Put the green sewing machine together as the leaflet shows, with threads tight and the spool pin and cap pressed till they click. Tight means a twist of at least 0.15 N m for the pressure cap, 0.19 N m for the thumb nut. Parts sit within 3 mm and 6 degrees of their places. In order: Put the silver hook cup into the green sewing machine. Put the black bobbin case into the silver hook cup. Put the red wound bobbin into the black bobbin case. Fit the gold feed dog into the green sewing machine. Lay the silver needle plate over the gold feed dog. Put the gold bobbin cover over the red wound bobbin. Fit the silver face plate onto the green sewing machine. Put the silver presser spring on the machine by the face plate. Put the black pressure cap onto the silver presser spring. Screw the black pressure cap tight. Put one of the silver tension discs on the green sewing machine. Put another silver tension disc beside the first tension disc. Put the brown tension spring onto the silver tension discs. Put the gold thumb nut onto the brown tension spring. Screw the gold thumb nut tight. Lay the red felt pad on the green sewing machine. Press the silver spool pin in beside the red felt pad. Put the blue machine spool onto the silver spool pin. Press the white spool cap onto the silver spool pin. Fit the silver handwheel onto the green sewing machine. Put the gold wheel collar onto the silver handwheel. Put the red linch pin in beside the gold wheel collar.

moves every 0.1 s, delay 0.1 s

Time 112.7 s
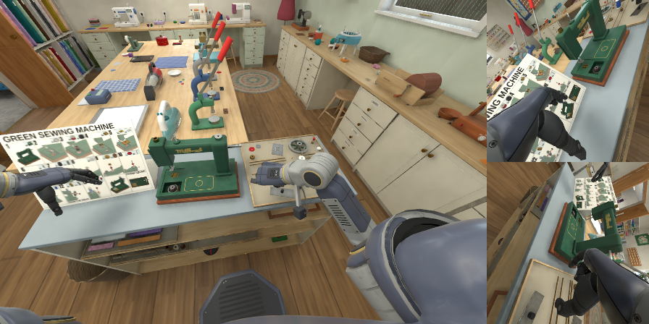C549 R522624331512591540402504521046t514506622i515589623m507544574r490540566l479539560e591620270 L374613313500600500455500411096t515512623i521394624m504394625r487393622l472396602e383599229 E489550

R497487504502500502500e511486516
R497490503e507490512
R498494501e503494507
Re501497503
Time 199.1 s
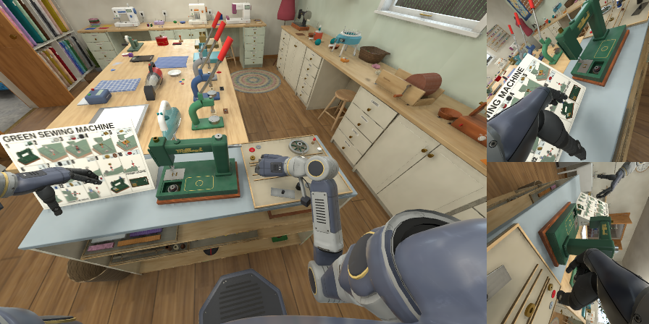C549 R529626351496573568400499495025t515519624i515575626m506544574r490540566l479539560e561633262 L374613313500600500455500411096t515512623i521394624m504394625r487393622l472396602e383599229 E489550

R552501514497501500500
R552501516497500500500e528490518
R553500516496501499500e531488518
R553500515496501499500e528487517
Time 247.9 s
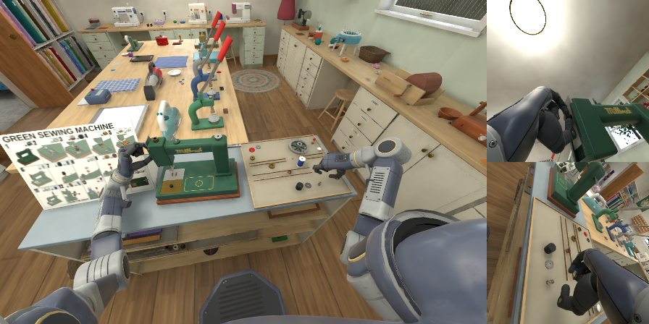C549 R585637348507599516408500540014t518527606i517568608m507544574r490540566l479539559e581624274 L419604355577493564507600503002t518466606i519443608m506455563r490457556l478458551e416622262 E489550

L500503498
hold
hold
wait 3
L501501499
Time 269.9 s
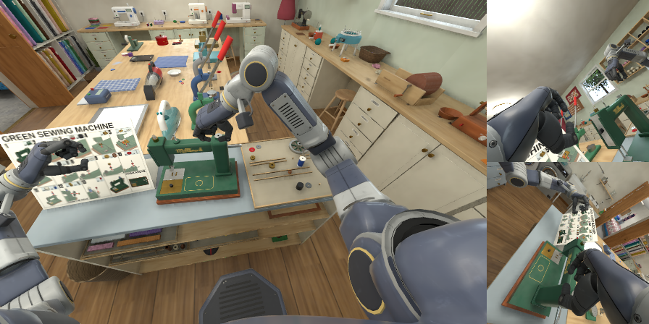C549 R486583340500599515400500500010t517529606i518565608m506544574r490540566l479539559e566585322 L388588332568541561471591471012t517472606i517434608m506457574r490460566l479461559e396613246 E489550

R550507494497498500500
R550509495497498500500e538511480
R550513495497498499500e542508477
R548519497497498499500e540509474
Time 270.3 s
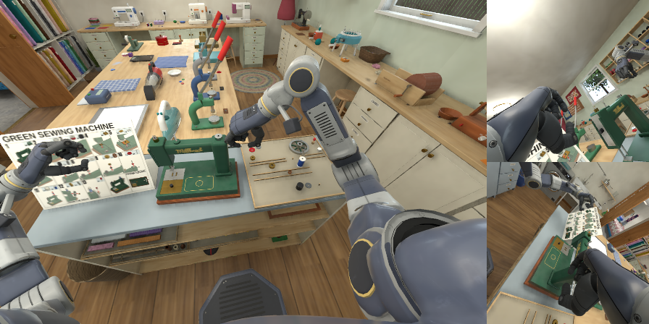C549 R505587339500599512400500498010t517529606i518565608m506544574r490540566l479539559e577591316 L388588332568541561471591471012t517472606i517434608m506457574r490460566l479461559e396613246 E489550

R545524500497498500500e535511471
R542528504497498500500e526516471
R541530506497498499500e522513471
R541530506497499499500e522508472
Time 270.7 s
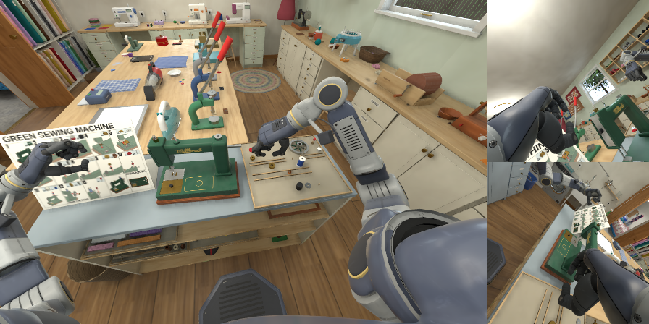C549 R523598339499600508400500495010t517529606i518565608m506544574r490540566l479539559e592596304 L388588332568541561471591471012t517472606i517434608m506457574r490460566l479461559e395613246 E489550

R541530505497499500500e518509473
R541530504497498500500e512511476
R540529504498498499500e515502477
R539530502498498499500e514500479
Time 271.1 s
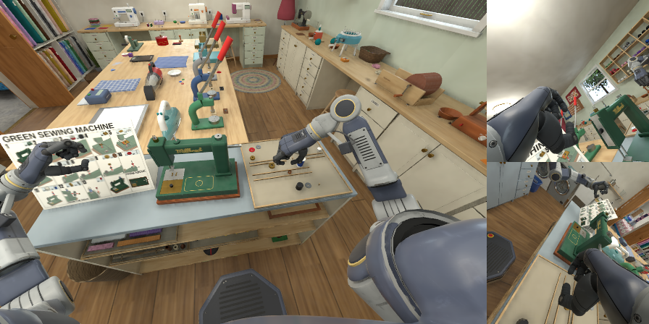C549 R543613342499600503400500492010t517529606i518565608m506544574r490540566l479539559e602601289 L388588332568541561471591471012t517472606i517434608m506457574r490460566l479461559e395613246 E489550

R538531501498499499500e508505481
R533533502498499500500e502508485
R528534504
R520532504
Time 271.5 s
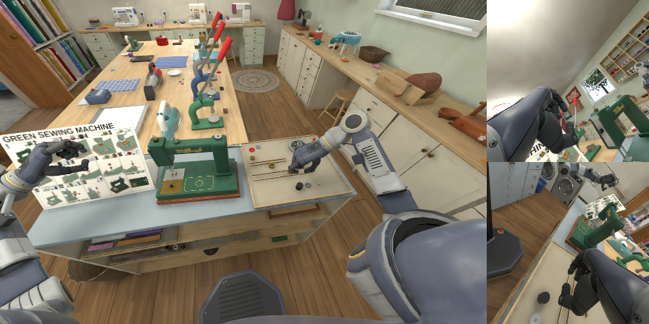C549 R558628343499600500400499491010t517529606i518565608m506544574r490540566l479539559e604604281 L388588332568541561471591471012t517472606i517434608m506457574r490460566l479461559e395613246 E489550

R513528502500500499500
R508521500
R505514500
R502507500
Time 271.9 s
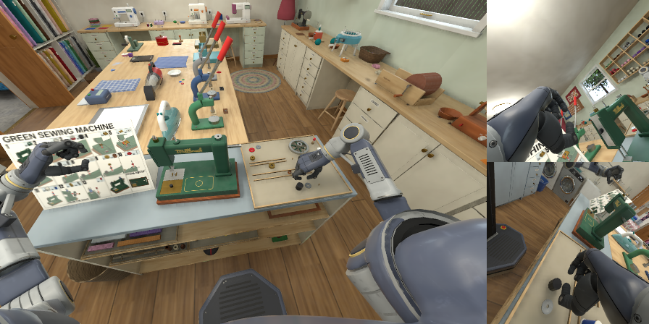C549 R562638344500600500400500491010t517529606i518565608m506544574r490540566l479539559e603607279 L388588332568541561471591471012t517472606i517434608m506457574r490460566l479461559e395613246 E489550

hold
hold
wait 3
R499499499
hold
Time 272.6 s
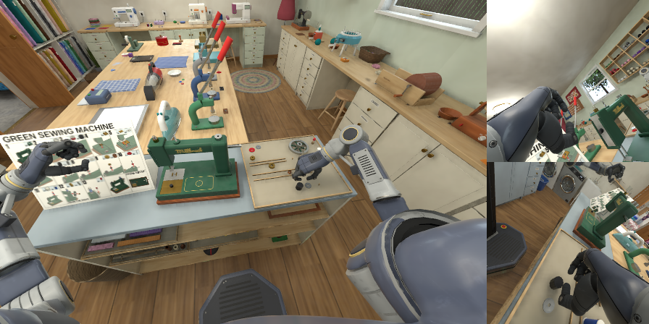C549 R562639344500600500400500491010t517529606i518565608m506544574r490540566l479539559e602607278 L388588332568541561471591471012t517472606i517434608m506457574r490460566l479461559e395613246 E489550

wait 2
Rt500499502i500501502m500500501
Rt501493510i499509511m499501512
Rt501478517i500523517m499513534
Rt500469516i503534513m498543547
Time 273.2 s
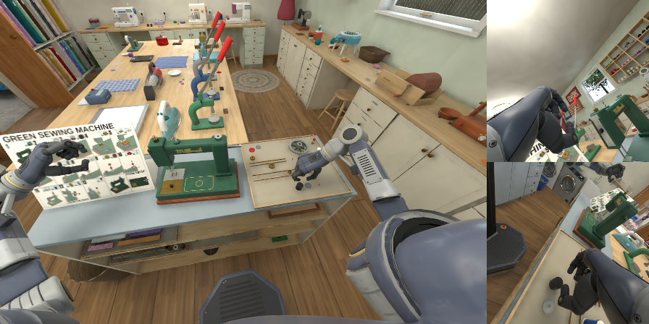C549 R562639344500600500400500491023t518521616i517575620m505544588r490540566l479539559e602607279 L388588332568541561471591471012t517472606i517434608m506457574r490460566l479461559e395613246 E489550

Rt498469508i506530505m500557538
Rt498480501i503517500m501543517
Rt498489498i504506499m502525502
Rm501511499
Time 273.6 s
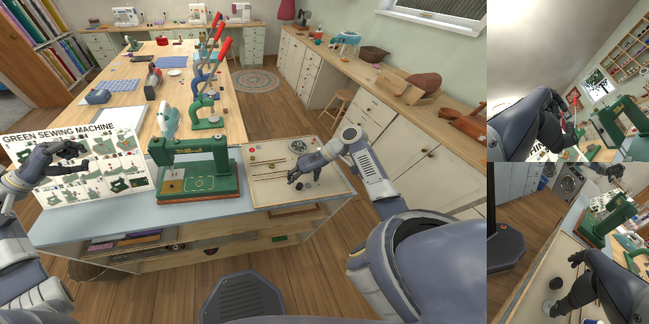C549 R562639344500600500400500491095t516491624i521605625m505597626r490540566l479539559e602607279 L388588332568541561471591471012t517472606i517434608m506457574r490460566l479461559e395613246 E489550

Ri502501500
Rt499505501i501493501m500495500
R500501499t499511501i500485501m500488500
R499503499t499513501i500488501m500488500
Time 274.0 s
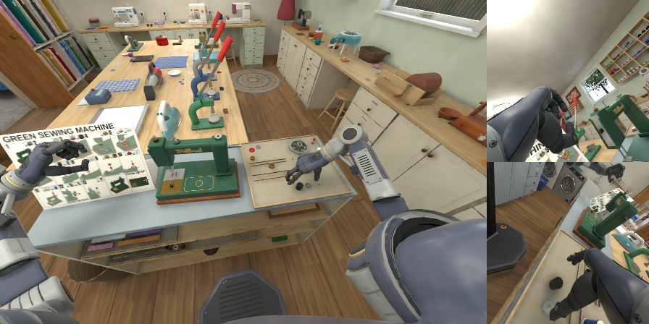C549 R562639344500600500400500491095t515491624i524601626m506602625r490540566l479539559e602607279 L388588332568541561471591471012t517472606i517434608m506457574r490460566l479461559e395613246 E489550

R499503498t500512500i500494499m500488500
R500503498t500511500i500493499m500488500
R501504498t500512500i500491500m500488500
R500504498t500512500i500490500m500488500
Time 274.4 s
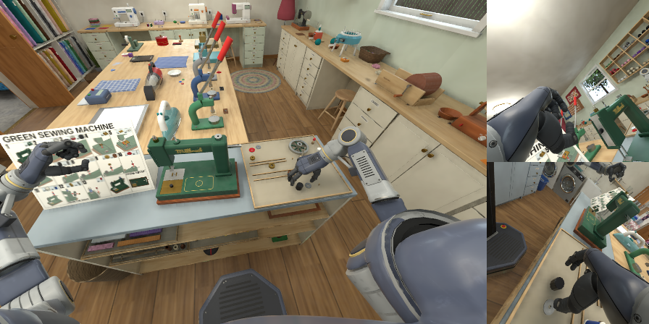C549 R562641344500600500400500491062t515508625i524586626m506584625r490540566l479539559e602608278 L388588332568541561471591471012t517472606i517434608m506457574r490460566l479461559e395613246 E489550

R500503498t500509500i500490500m500495500
R500503498t500503500i500496500m500496500
Rt500502500i500496500
R500500499t500506499i500497499m500495499
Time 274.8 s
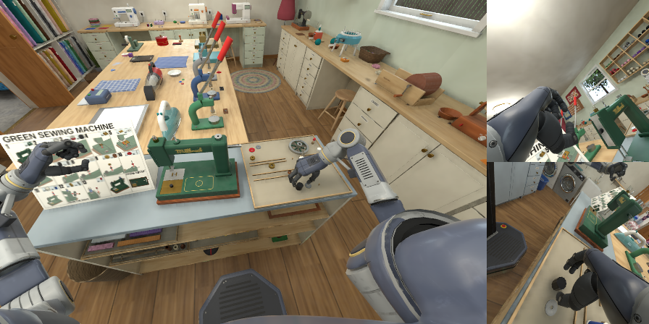C549 R562642343500600500400500491047t515516625i524578626m506577625r490540566l479539559e601609277 L388588332568541561471591471012t517472606i517434608m506457574r490460566l479461559e395613246 E489550

Rt500501500i500498500m500499500
hold
R500500499
R500503499
R500507499
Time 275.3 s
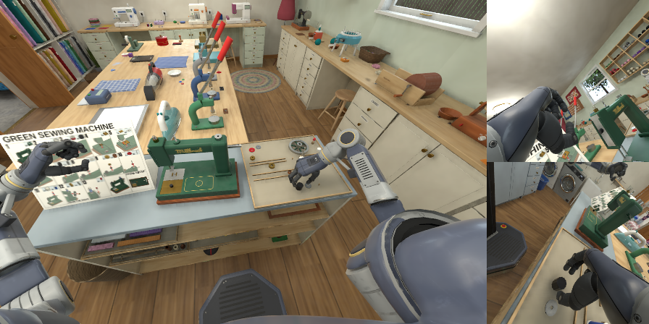C549 R561642343500600500400500491043t515518624i524576626m506576625r490540566l479539559e601609277 L388588332568541561471591471012t517472606i517434608m506457574r490460566l479461559e395613246 E489550

R500508499
R501508498e501500499
R501508499
R500506499
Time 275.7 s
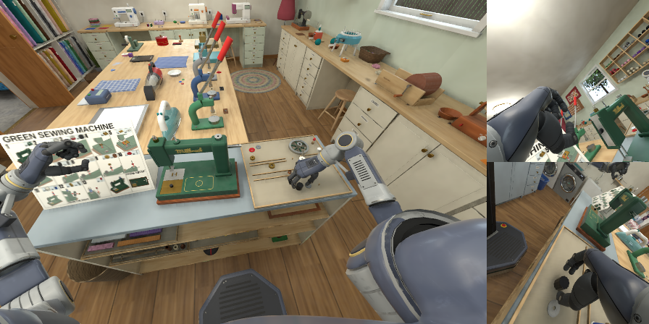C549 R562646343500600500400500491044t515517625i524576626m506576625r490540566l479539559e601610276 L388588332568541561471591471012t517472606i517434608m506457574r490460566l479461559e395613246 E489550

R500503499
hold
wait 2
Rt500505500i500494500m500495500
hold
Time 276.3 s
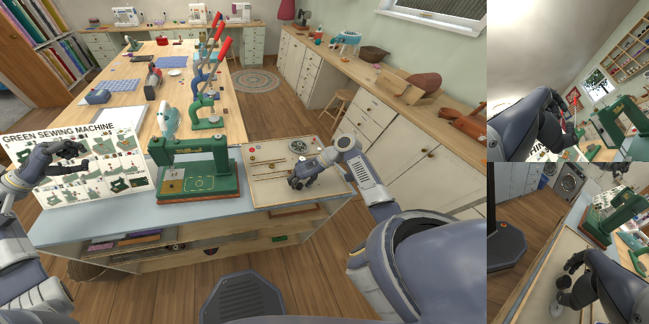C549 R562647343500600500400500491043t515517625i524576626m506576625r490540566l479539559e601610276 L388588332568541561471591471012t517472606i517434608m506457574r490460566l479461559e395613246 E489550

Rt500505500i500494500m500495500
Rt500505500i500494500m500495500
Rt500504500i500494500m500495500
Rt500505500i500493500m500495500
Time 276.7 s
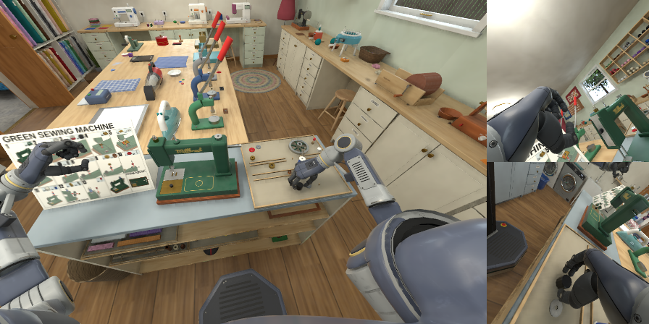C549 R562647343500600500400500491030t515524625i524568626m506569625r490540566l479539559e601610276 L388588332568541561471591471012t517472606i517434608m506457574r490460566l479461559e395613246 E489550

Rt500505500i500493500m500495500
Rt500505500i500493500m500495500
Rt500500499i500499499m500497500
R500500499t501508498i499495498m500498499
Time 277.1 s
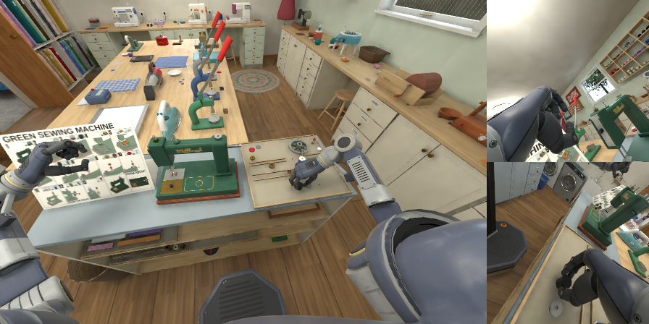C549 R562647343500600500400500491022t515526625i524562627m506564626r490540566l479539559e601610276 L388588332568541561471591471012t517472606i517434608m506457574r490460566l479461559e395613246 E489550

Rt501515496i499493497m500495497r500500497l500500498
Rt502520494i498491497m500493496
Rt502519495r500500497l501500497
Ri498491497m500492497r500500497l501501497
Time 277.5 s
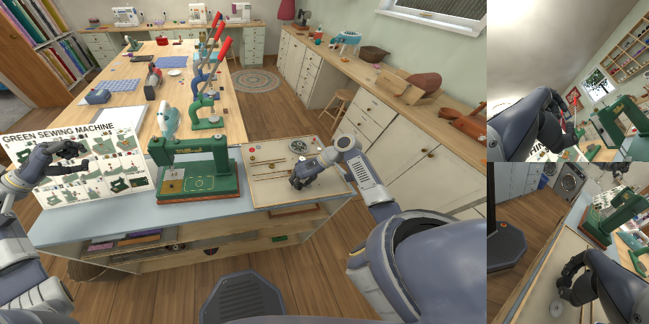C549 R561647343500600500400500491020t515528624i524561625m506564625r490540564l479539558e601610276 L388588332568541561471591471012t517472606i517434608m506457574r490460566l479461559e395613246 E489550

Ri499490497
Rr500500497l500500498
Rr500500497l500500498
R501497499
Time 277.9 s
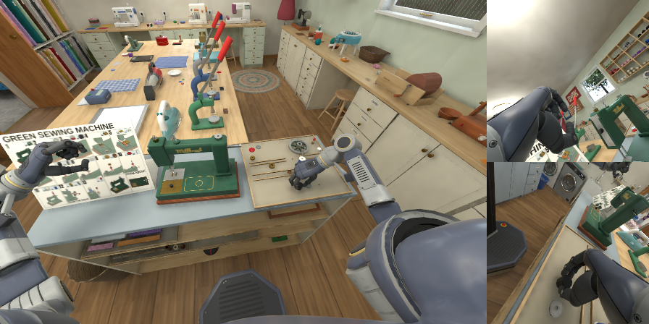C549 R561647343500600500400500491019t515528624i524561625m506564625r490540561l479540555e601610276 L388588332568541561471591471012t517472606i517434608m506457574r490460566l479461559e395613246 E489550

R501494499i498491497r500501497l500501498
R500489499
R498484499
R498485500r499501499l500501499
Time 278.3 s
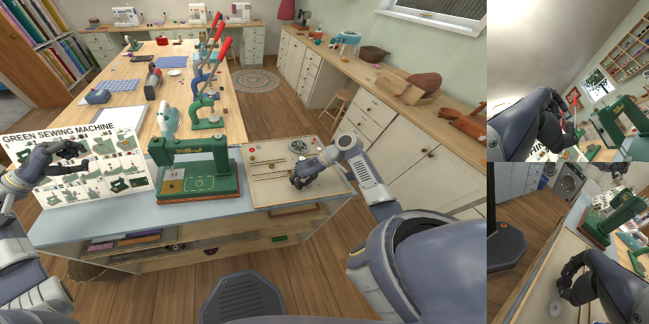C549 R561645343500600500400500491019t515528624i525561625m506564625r490541557l479540552e601609277 L388588332568541561471591471012t517472606i517434608m506457574r490460566l479461559e395613246 E489550

hold
hold
Rr500502499
hold
R500499498
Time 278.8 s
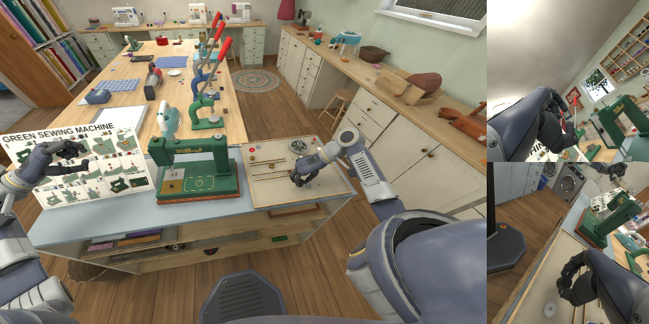C549 R561641344500600500400500491019t515528624i525561625m506564625r490543556l478542551e602608278 L388588332568541561471591471012t517472606i517434608m506457574r490460566l479461559e395613246 E489550

hold
hold
hold
R498494499
R495488499
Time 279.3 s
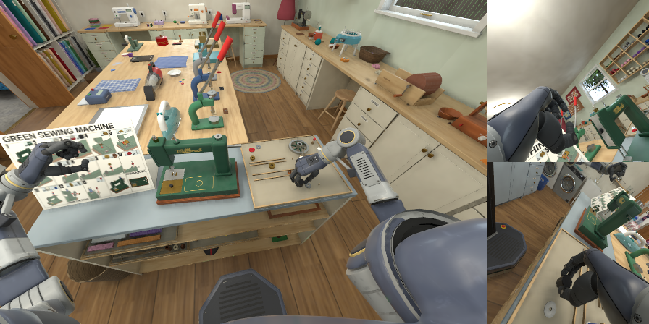C549 R561641343500600500400500491019t515528624i525561625m506564625r490543556l478542551e602608277 L388588332568541561471591471012t517472606i517434608m506457574r490460566l479461559e395613246 E489550

R491479500
R488472500
R484464498e505486514
R480458496e505483517
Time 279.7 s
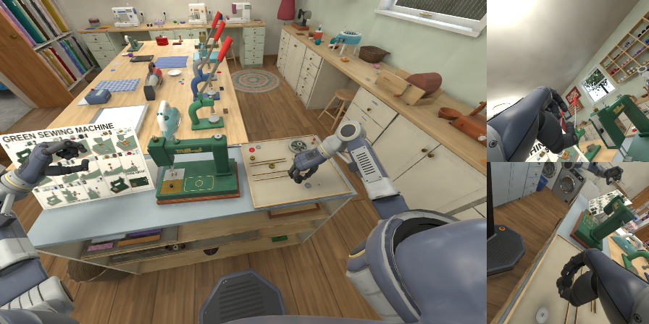C549 R557633344500600500400500491019t515528624i525561625m506564625r490543556l478542551e602606281 L388588332568541561471591471012t517472606i517434608m506457574r490460566l479461559e395613246 E489550

R475457496e501484519
R469460496501501501500e498485522
R461465496501502500500
R455468496501502500500
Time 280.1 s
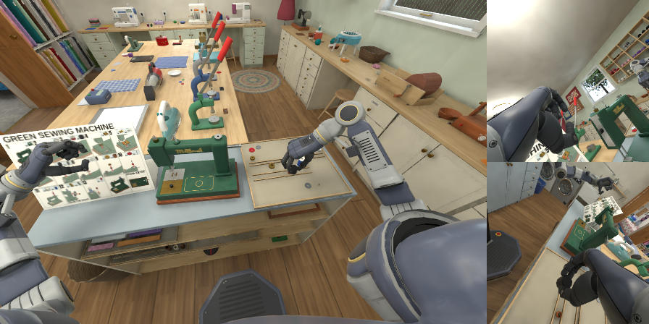C549 R544613342500600501400500492019t515528624i525561625m506564625r490543556l478542551e602597292 L388588332568541561471591471012t517472606i517434608m506457574r490460566l479461559e395613246 E489550

R454469496501502501500
R455469495502502501500
R457469495e485478530
R459469496501501501500e483474529
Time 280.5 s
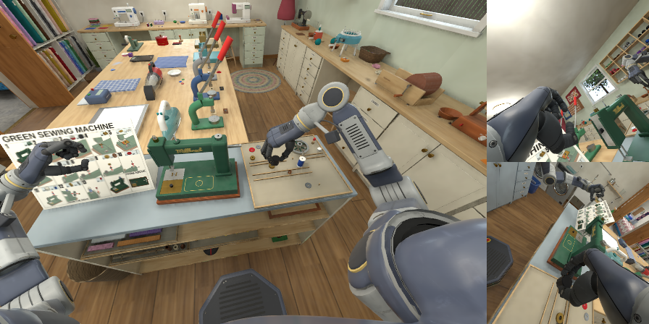C549 R526601341500600503400500494019t515528624i525561625m506564625r490543556l478542551e598592301 L388588332568541561471591471012t517472606i517434608m506457574r490460566l479461559e395613246 E489550

R460470497501502501500
R459472498502502501500
R457476499501502500500
R455479500
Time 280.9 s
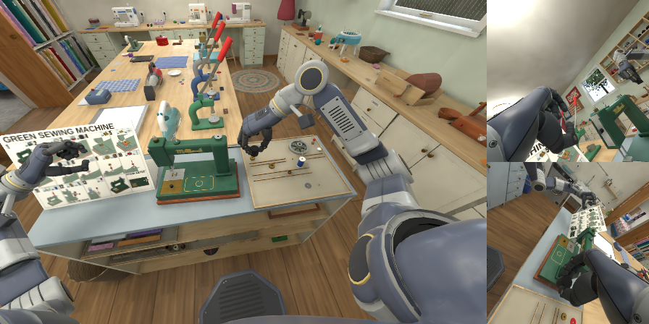C549 R507588340500600504400500496019t515528624i524561625m506564625r490543556l478542551e589582314 L388588332568541561471591471012t517472606i517434608m506457574r490460566l479461559e396613246 E489550

R452485501e465478522
R449489503499500501500e462480519
R448491505e458482516
R447492505499500501500e455483513
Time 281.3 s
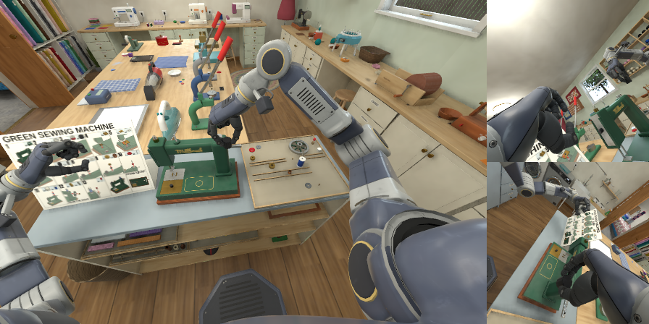C549 R483580341500600503400500497019t515528624i524561625m506564625r490543556l478542551e568570326 L388588332568541561471591471012t517472606i517434608m506457574r490460566l479461559e396613246 E489550

R448492505
R449492505499500500500
R448493506
R447495507
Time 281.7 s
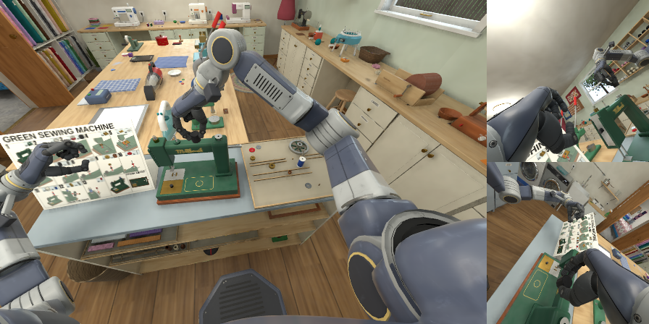C549 R462577344501600501400501497019t515528624i524561625m506564625r490543556l478542551e552564328 L388588332568541561471591471012t517472606i517434608m506457574r490460566l479461559e396613246 E489550

R448499510500500501500e450484493 Le499500501
R451503512
R459506514t503517495
R468508514
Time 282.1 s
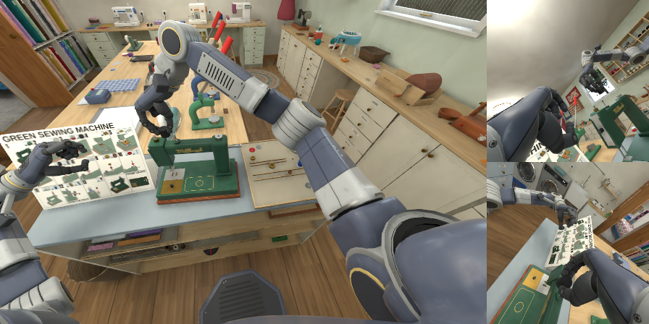C549 R436577349500600499400500497019t515528624i524561625m506564625r490543556l478542551e525556324 L388588332568541561471591471012t517472606i517434608m506457574r490460566l479461559e396613246 E489550

R478509512
R486510509
R493508506
R498505503
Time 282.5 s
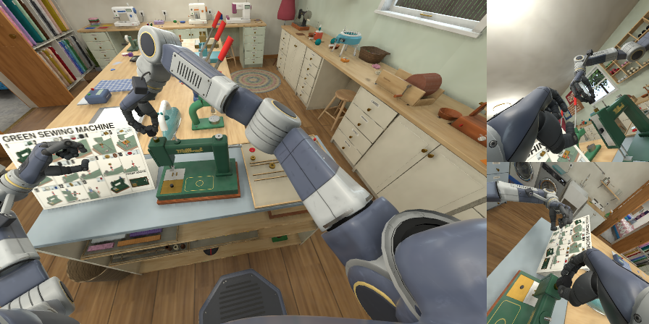C549 R427580353500600500400500497019t517528624i524561625m506564625r490543556l478542551e516554320 L388588332568541561471591471012t517472606i517434608m506457574r490460566l479461559e396613246 E489550

hold
R502501499
hold
hold
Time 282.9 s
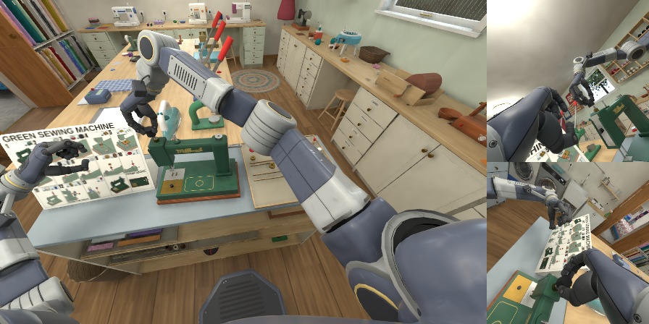C549 R426582354500600500400500497019t517528624i524561625m506564625r490543556l478542551e514554319 L388588332568541561471591471012t517472606i517434608m506457574r490460566l479461559e396613246 E489550

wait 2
Rt500517495
R503499498
R504499498
hold
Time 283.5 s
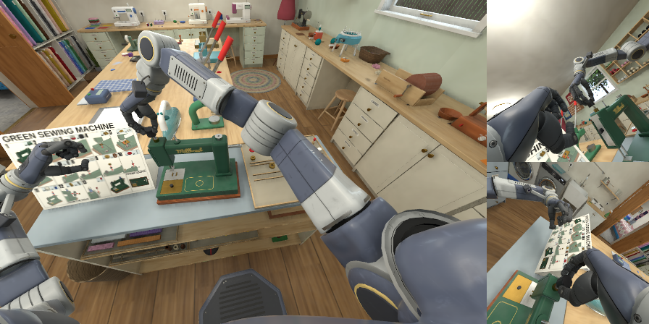C549 R426582354500600500400500497019t516528624i524561625m506564625r490543556l478542551e515554320 L388588332568541561471591471012t517472606i517434608m506457574r490460566l479461559e396613246 E489550

hold
hold
R502501498500500501500
R503502498
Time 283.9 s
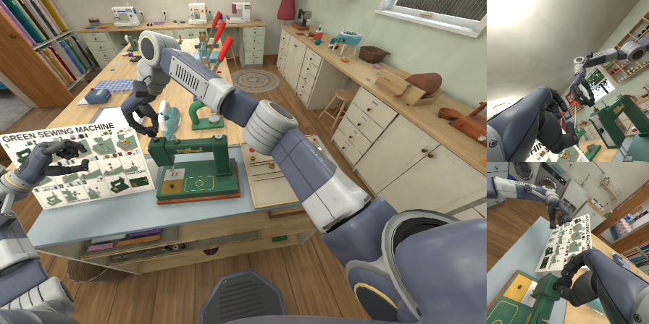C549 R426582354500600500400500497019t516528624i524561625m506564625r490543556l478542551e516555320 L388588332568541561471591471012t517472606i517434608m506457574r490460566l479461559e396613246 E489550

R504503499500500502500
R504503499500500502500
R504504499500500502500
R503503498500500502500
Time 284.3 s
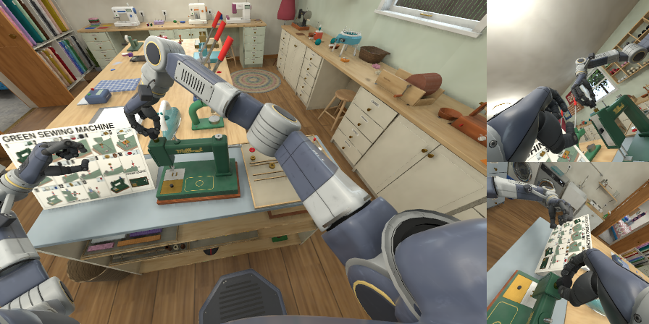C549 R427583354497600500400497497019t516528624i524561625m506564625r490543556l478542551e518557321 L388588332568541561471591471012t517472606i517434608m506457574r490460566l479461559e396613246 E489550

R503502499
hold
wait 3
R502499498
R502500497501500499500
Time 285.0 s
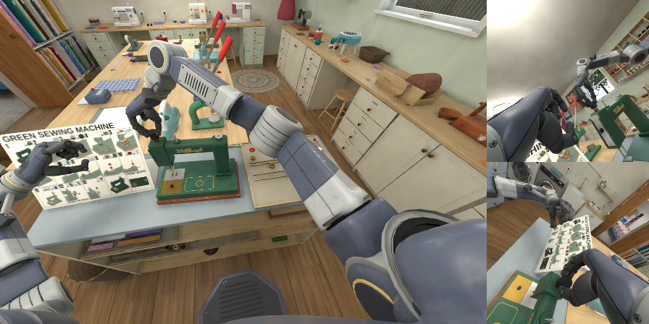C549 R427584354496600500400496497019t516528624i524561625m506564625r490543556l478542551e520559322 L388588332568541561471591471012t517472606i517434608m506457574r490460566l479461559e396613246 E489550

hold
hold
hold
R502500499
R503502499
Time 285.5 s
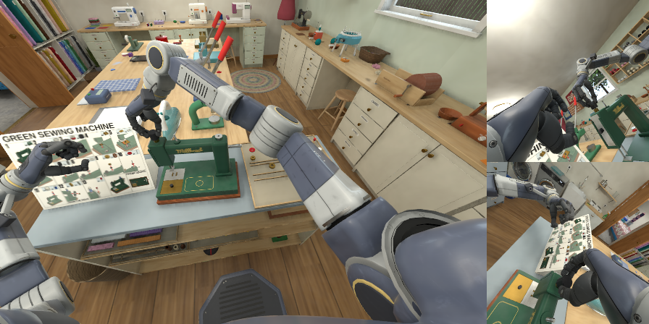C549 R428585354497600501400497497019t516528624i524561625m506564625r490543556l478542551e519559322 L388588332568541561471591471012t517472606i517434608m506457574r490460566l479461559e396613246 E489550

hold
R502502499
hold
R501501499
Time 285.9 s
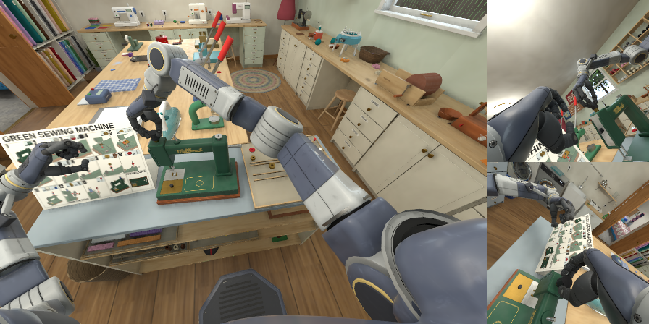C549 R428585354497600501400497497019t516528624i524561625m506564625r490543556l478542551e520559322 L388588332568541561471591471012t517472606i517434608m506457574r490460566l479461559e396613246 E489550

hold
R501501499500500499500
hold
hold
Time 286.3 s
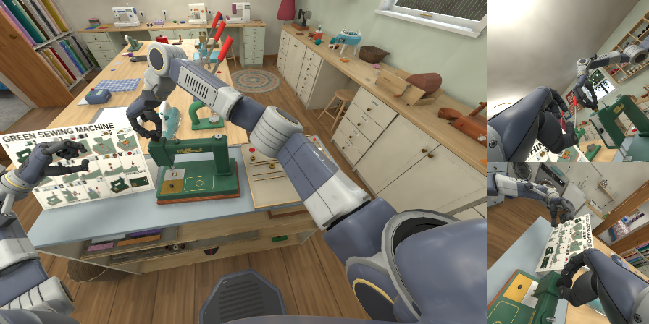C549 R428585354497600501400497497019t516528624i524561625m506564625r490543556l478542551e519559322 L388588332568541561471591471012t517472606i517434608m506457574r490460566l479461559e396613246 E489550

R502501499
hold
hold
R501500499
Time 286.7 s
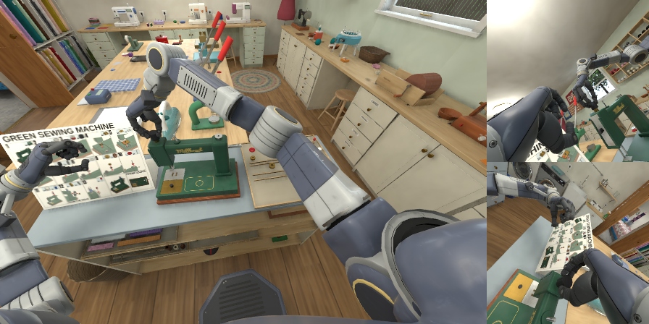C549 R428585354498600501400498497019t516528624i524561625m506564625r490543556l478542551e519559322 L388588332568541561471591471012t517472606i517434608m506457574r490460566l479461559e396613246 E489550

R501499498
R501499498
R501499499
R501500499
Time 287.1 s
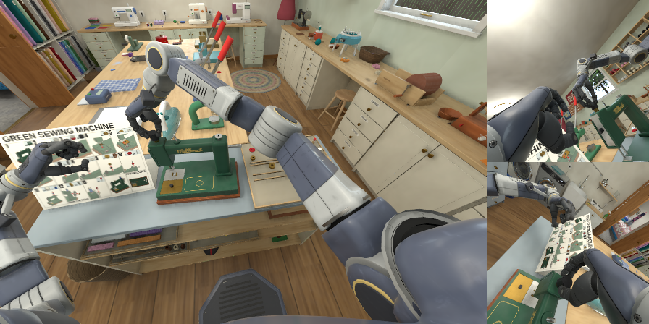C549 R427585354498600501400498497019t516528624i524561625m506564625r490543556l478542551e519559322 L388588332568541561471591471012t517472606i517434608m506457574r490460566l479461559e396613246 E489550

hold
R502501499
hold
hold
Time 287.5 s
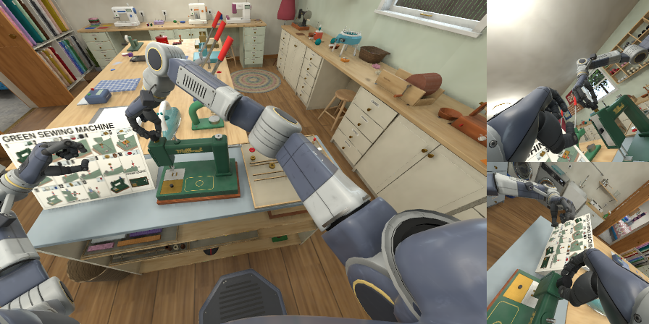C549 R427586354498600501400498497019t516528624i524561625m506564625r490543556l478542551e519559322 L388588332568541561471591471012t517472606i517434608m506457574r490460566l479461559e396613246 E489550

hold
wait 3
R502501499
R502502499
R502502499i498493498m499491496
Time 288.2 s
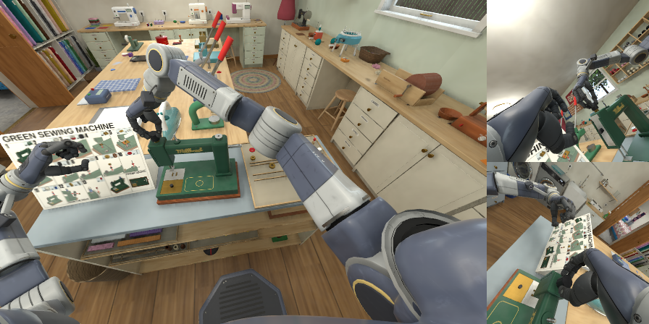C549 R427586354498600501400498497019t516528624i524561625m506564625r490543556l478542551e519560322 L388588332568541561471591471012t517472606i517434608m506457574r490460566l479461559e396613246 E489550

R501502498
hold
hold
hold
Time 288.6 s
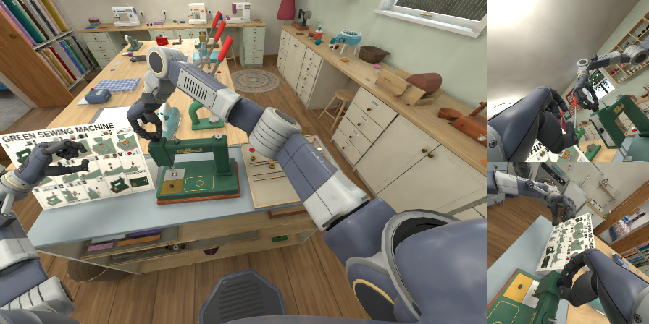C549 R427587354498600501400498497019t515528624i524561625m506564625r490543556l478542551e519560322 L388588332568541561471591471012t517472606i517434608m506457574r490460566l479461559e396613246 E489550

R502499499
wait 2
R502500498
R502502498500501501500
R502502498500504501500
R502501499500508500500e505499503
R502501499500512500500
